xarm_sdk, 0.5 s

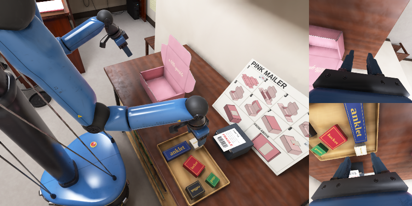R 516 -369 101, 24 1 -97, -2 100 1, 61. L 442 224 158, 43 0 -90, 1 100 0, 40. Base. Camera 172 -641 764, 30 58 -76, 90 -43 3
right.set_servo_cartesian([515.9, -369.1, 100.7, 179.7, 13.9, -178.8])
right.set_gripper_position(549)
left.set_servo_cartesian([442.0, 223.7, 158.2, 179.8, 25.2, 179.4])
left.set_gripper_position(360)
base.move(0.0, 0.0, 0.0)

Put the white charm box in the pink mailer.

right.set_servo_cartesian([527.5, -368.2, 62.0, 179.9, 14.0, -178.8])
left.set_servo_cartesian([442.2, 223.7, 157.9, 179.7, 25.2, 179.5])
base.move(-0.1, 0.1, 0.0)
